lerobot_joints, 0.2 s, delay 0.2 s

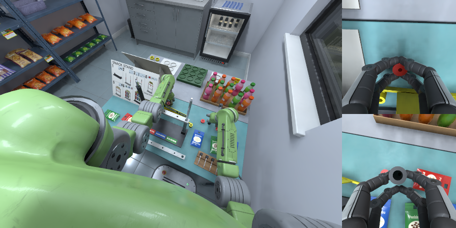R joints -13 -25 68 58 26 -90 118, 556 -89 102, 42 8 -90, 20 -98 0, 17, tips 18 -16 146, 18 17 146, -18 5 145, -18 -5 145. L joints 9 31 22 30 30 -100 111, 616 280 16, 0 0 -100, -2 -100 0, 0, tips 20 4 143, 18 -6 144, -18 -5 144, -18 10 146. Torso joints 723. Base. Camera 96 28 804, 47 21 -86, 40 -92 0
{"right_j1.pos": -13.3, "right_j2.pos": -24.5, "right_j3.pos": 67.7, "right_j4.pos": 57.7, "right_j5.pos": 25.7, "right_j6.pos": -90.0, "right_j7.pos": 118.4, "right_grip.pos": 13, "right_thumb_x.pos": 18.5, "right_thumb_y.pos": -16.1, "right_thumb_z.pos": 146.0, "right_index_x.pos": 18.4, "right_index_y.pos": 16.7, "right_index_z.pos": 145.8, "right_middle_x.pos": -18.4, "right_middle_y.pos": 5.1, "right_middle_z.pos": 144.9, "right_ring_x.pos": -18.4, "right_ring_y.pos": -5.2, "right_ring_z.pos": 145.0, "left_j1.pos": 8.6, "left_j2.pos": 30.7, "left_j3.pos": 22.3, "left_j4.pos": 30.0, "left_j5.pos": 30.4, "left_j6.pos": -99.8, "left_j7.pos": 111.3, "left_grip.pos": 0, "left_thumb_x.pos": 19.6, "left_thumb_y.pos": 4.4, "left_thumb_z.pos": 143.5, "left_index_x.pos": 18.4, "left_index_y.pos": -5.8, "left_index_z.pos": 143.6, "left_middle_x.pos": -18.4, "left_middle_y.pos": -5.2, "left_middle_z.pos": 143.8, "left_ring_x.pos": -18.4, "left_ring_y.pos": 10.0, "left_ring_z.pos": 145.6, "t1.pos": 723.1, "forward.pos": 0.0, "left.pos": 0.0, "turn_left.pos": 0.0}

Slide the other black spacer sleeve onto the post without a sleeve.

{"right_j1.pos": -13.3, "right_j2.pos": -24.6, "right_j3.pos": 67.7, "right_j4.pos": 57.8, "right_j5.pos": 25.7, "right_j6.pos": -90.0, "right_j7.pos": 118.4, "right_grip.pos": 1, "right_thumb_x.pos": 18.5, "right_thumb_y.pos": -0.3, "right_thumb_z.pos": 139.6, "right_index_x.pos": 18.4, "right_index_y.pos": -6.6, "right_index_z.pos": 135.1, "right_middle_x.pos": -18.4, "right_middle_y.pos": -16.0, "right_middle_z.pos": 132.8, "right_ring_x.pos": -18.4, "right_ring_y.pos": 15.9, "right_ring_z.pos": 132.9, "left_j1.pos": 8.6, "left_j2.pos": 30.7, "left_j3.pos": 22.3, "left_j4.pos": 30.0, "left_j5.pos": 30.4, "left_j6.pos": -99.8, "left_j7.pos": 111.3, "left_grip.pos": 22, "left_thumb_x.pos": 18.2, "left_thumb_y.pos": 22.8, "left_thumb_z.pos": 147.4, "left_index_x.pos": 18.4, "left_index_y.pos": -20.8, "left_index_z.pos": 146.8, "left_middle_x.pos": -18.4, "left_middle_y.pos": -19.9, "left_middle_z.pos": 147.0, "left_ring_x.pos": -18.4, "left_ring_y.pos": 22.1, "left_ring_z.pos": 146.9, "t1.pos": 723.1, "forward.pos": 0.0, "left.pos": 0.0, "turn_left.pos": 0.0}
